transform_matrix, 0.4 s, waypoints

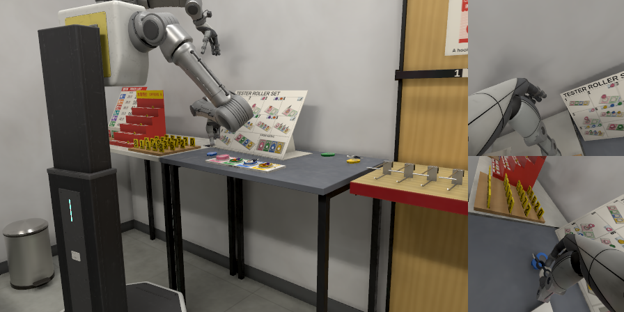R 478 -161 909, 0 0 -100, 83 55 0, 13, tips 16 31 123, 18 70 124, 7 49 68, -11 46 60. L 675 -41 1347, 0 0 -100, -100 0 0, 104, tips 9 10 133, 25 -112 135, 7 -113 135, -11 -113 131. Base. Camera -953 -1142 1196, 84 51 -19, 51 -86 -3
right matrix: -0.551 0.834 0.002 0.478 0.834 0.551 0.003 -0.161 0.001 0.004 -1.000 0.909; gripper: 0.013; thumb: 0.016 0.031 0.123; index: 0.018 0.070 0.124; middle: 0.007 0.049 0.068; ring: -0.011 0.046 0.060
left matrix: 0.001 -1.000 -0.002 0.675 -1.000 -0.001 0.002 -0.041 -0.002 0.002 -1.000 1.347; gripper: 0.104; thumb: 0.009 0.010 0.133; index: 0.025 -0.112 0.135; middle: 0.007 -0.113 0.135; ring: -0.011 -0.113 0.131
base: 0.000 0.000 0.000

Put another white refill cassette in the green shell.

right matrix: -0.405 0.914 0.001 0.476 0.914 0.405 0.003 -0.178 0.002 0.002 -1.000 0.909; gripper: 0.000; thumb: 0.016 0.037 0.121; index: 0.019 0.064 0.122; middle: 0.007 0.048 0.069; ring: -0.011 0.046 0.061
left matrix: 0.001 -1.000 -0.001 0.675 -1.000 -0.001 0.002 -0.041 -0.002 0.001 -1.000 1.347
